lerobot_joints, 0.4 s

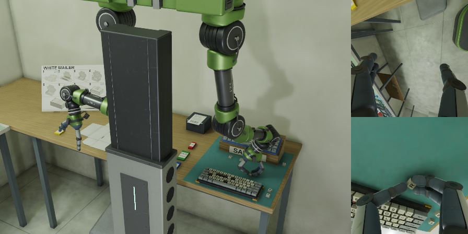R joints 21 4 63 25 -99 37, 390 -289 814, 0 0 -100, 48 -88 -1, 9, tips 0 -13 128, 12 14 131, -12 14 131. L joints 91 -14 112 -13 -115 -18, 47 524 977, -4 36 -93, -27 -90 -33, 126, tips 0 75 145, 12 -74 147, -12 -74 147. Torso joints 833. Base. Camera -1126 -686 1933, 78 42 -47, 47 -88 0
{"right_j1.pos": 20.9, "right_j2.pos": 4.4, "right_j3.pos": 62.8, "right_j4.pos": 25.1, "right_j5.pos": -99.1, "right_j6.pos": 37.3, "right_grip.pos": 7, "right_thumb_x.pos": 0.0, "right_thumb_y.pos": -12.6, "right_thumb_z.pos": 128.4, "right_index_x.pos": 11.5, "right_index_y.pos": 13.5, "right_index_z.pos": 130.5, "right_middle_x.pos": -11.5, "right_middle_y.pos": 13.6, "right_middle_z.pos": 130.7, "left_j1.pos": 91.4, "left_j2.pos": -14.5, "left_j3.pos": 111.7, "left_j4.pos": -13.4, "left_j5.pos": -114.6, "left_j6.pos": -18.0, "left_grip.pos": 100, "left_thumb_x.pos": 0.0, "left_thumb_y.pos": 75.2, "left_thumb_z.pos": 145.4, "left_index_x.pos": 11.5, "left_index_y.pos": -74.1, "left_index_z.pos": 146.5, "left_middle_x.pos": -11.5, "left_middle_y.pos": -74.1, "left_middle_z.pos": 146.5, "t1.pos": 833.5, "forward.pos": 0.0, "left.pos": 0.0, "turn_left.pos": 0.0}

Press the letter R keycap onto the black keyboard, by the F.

{"right_j1.pos": 22.1, "right_j2.pos": -2.8, "right_j3.pos": 76.7, "right_j4.pos": 33.2, "right_j5.pos": -95.4, "right_j6.pos": 56.2, "right_grip.pos": 0, "right_thumb_x.pos": 0.0, "right_thumb_y.pos": -9.7, "right_thumb_z.pos": 127.3, "right_index_x.pos": 11.5, "right_index_y.pos": 9.8, "right_index_z.pos": 128.7, "right_middle_x.pos": -11.5, "right_middle_y.pos": 10.7, "right_middle_z.pos": 128.7, "left_j1.pos": 91.4, "left_j2.pos": -14.5, "left_j3.pos": 111.7, "left_j4.pos": -13.4, "left_j5.pos": -114.6, "left_j6.pos": -18.0, "left_grip.pos": 100, "left_thumb_x.pos": 0.0, "left_thumb_y.pos": 75.2, "left_thumb_z.pos": 145.4, "left_index_x.pos": 11.5, "left_index_y.pos": -74.1, "left_index_z.pos": 146.5, "left_middle_x.pos": -11.5, "left_middle_y.pos": -74.1, "left_middle_z.pos": 146.5, "t1.pos": 833.5, "forward.pos": 0.1, "left.pos": 0.0, "turn_left.pos": 0.0}
